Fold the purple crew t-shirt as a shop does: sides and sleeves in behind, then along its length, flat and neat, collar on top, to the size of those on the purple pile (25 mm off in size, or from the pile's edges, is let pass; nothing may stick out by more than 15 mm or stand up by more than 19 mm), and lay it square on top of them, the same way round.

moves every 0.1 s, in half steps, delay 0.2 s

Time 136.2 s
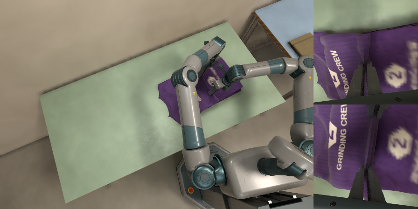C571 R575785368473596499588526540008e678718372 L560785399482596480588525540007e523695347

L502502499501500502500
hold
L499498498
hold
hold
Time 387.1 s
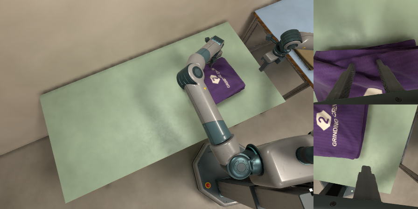C571 R642749388499600500589501546000e725696377 L572789416500600500589500545055e529692348

L489500515500516500500
L490498516502516499500
L490498516502516499500
L492498515502514499500
L492498512500512500500
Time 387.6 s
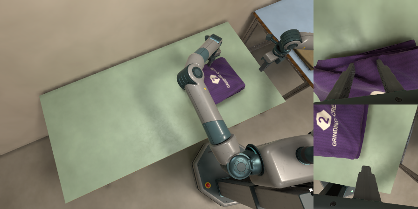C571 R642749389499600500589501546000e725696377 L570790419501600500593500536055e529694348

L495498510500510500500
hold
L498498501
hold
hold
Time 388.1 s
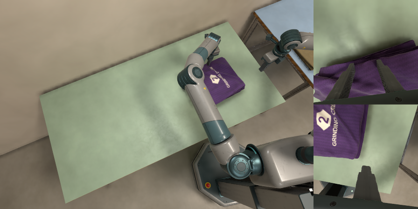C571 R642749389499600500589501546000e725696377 L569790421501600500596499530055e530696349

hold
L500496497
L500482497e510490502
L500464497
L499446493501496502500
L500434487501490502500
L499430474500486500500
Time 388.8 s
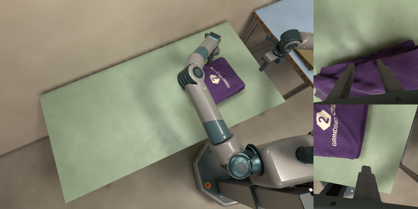C571 R642749389499600500589501546000e725696377 L569788421501600500596499529055e530694349

L500432460500484500500
L501440452500484500500
L500450450500486500500
L499466462
hold
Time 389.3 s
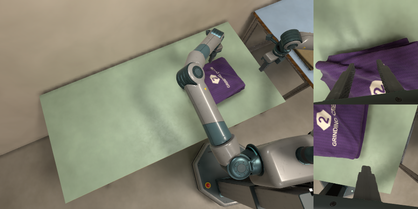C571 R642749389499600500589501546000e725696377 L569776417500600500593499537055e527685345

hold
hold
hold
hold
L492506499500500500465
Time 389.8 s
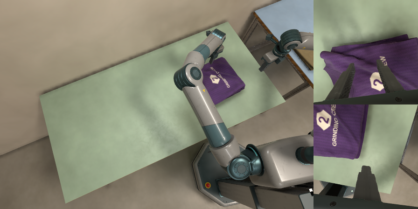C571 R642749389499600500589501546000e725696377 L569772412500600500591499541055e525682342

L483516501
L473530505
L467540507
L468548506
L473556505
L483558501
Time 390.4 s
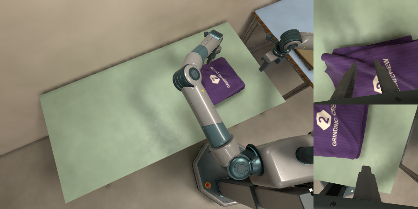C571 R642749389499600500589501546000e725696377 L565775413500600500591500541029e524684342

L491556502
L497552500
L500542500
L500528500
L498514501500502500500
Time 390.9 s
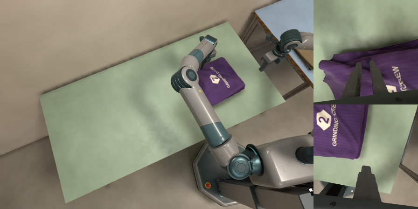C571 R642749389499600500589501546000e725696377 L562786414501600500591500541020e522691343

L497504505
L495500510500504500500
L493500514500506500500
L493500516500508500500
L493500516500508500500
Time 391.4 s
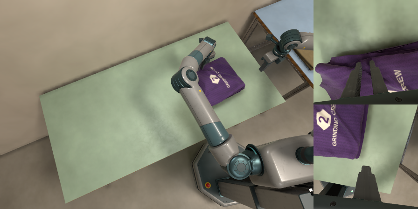C571 R642749388499600500589501546000e725696377 L562790415501600500592500540020e523693344

L493498516500508500500
L495498515503508500500
L495498512
L497498508501504502500
L497498505500502500500
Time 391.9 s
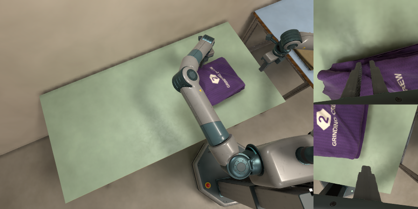C571 R642749389499600500589501546000e725696377 L560790418501600499594500535020e524695346

L500498503500502500500
L500494500
L499480498
L500460497
L502442493500496500500e506468495
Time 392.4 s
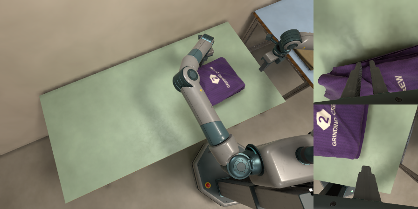C571 R642749389499600500589501546000e725696377 L560790420501600500594499533020e525696346

L505428485500492500500
L509424471500486500500
L515426459500484500500
L518434448500484500500
L520446446500486500500
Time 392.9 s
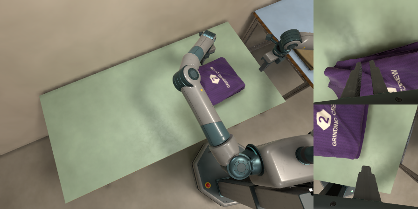C571 R642749389499600500589501546000e725696377 L560780419501600500593499536020e524689344

L515464459
hold
hold
hold
hold
